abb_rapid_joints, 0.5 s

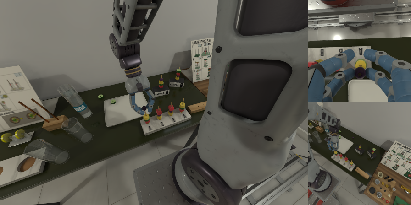R joints -17 10 127 3 67 -74, 581 99 163, -41 -8 -91, -1 100 -9, 14, tips 18 -15 147, 18 15 146, -18 16 147, -18 -16 147. Torso joints 350. Base. Head -21 48. Camera 305 162 519, 62 -24 -75, -36 -93 0
MoveAbsJ [-17.3,10.2,127.1,2.7,67.1,-73.6], vmax, fine, tool0;
g_MoveTo 13.8;
Set_thumb [18.4,-15.1,146.8];
Set_index [18.4,14.6,146.3];
Set_middle [-18.4,16.4,147.0];
Set_ring [-18.4,-15.8,146.7];
Set_torso [350.0];
Set_base [0.0,0.0,0.0];
Set_head [-21.2,48.4];

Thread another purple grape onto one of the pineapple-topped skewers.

MoveAbsJ [-17.3,13.6,129.8,2.9,61.0,-73.9], vmax, fine, tool0;
g_MoveTo 14.1;
Set_thumb [18.4,-15.0,146.1];
Set_index [18.4,15.0,146.4];
Set_middle [-18.4,8.4,144.0];
Set_ring [-18.4,-8.4,144.2];
Set_base [0.1,0.0,0.0];
